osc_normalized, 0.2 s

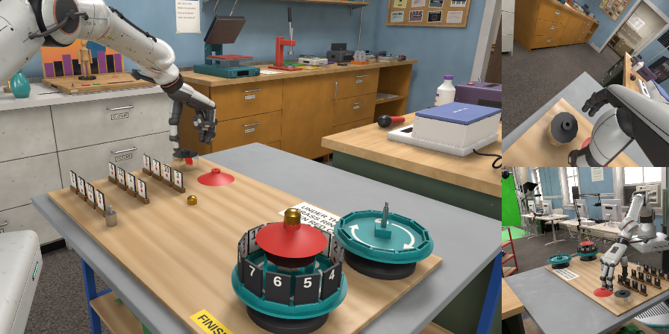R 540 696 108, 0 -2 -100, 85 53 -1, 94, tips 21 9 177, 34 124 178, 9 124 178, -14 57 94, -30 56 84. Base. Camera 335 -515 465, 29 89 -34, 95 -31 2

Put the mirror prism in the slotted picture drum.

[-0.063, 0.140, -0.035, -0.003, 0.002, 0.072, -0.37, 0.000, 0.000, 0.000, 0.000, 0.000, 0.000, 0.000, 0.000, 0.000, 0.000, 0.000, 0.000, 0.000, 0.000, 0.000, 0.000, 0.000, 0.000]
